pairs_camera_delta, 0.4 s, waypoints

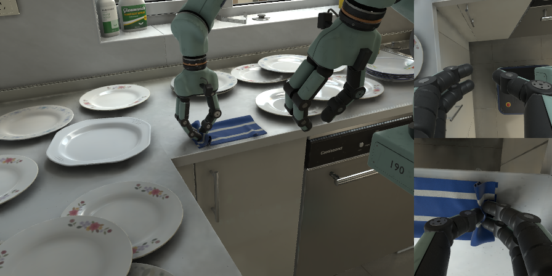R -21 -20 1014, 5 88 47, -93 21 -29, 0, tips 0 -10 177, 15 9 178, -15 9 179. L 195 -43 671, -15 72 68, 93 -13 34, 31, tips 0 27 177, 15 -26 178, -15 -26 178. Camera 475, -4 -89 -46

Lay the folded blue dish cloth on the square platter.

R: position x=+0 y=-20 z=-10 rotation rx=+0.0 ry=+0.1 rz=-0.2 thumb thumb_x=+0 thumb_y=+11 thumb_z=-5 index index_x=+0 index_y=-8 index_z=-4 middle middle_x=+0 middle_y=-8 middle_z=-3 | L: position x=+0 y=+0 z=+0 rotation rx=+0.1 ry=+0.0 rz=+0.0 grip=+1 thumb thumb_x=+0 thumb_y=+0 thumb_z=+0 index index_x=+0 index_y=+0 index_z=+1 middle middle_x=+0 middle_y=-1 middle_z=+0
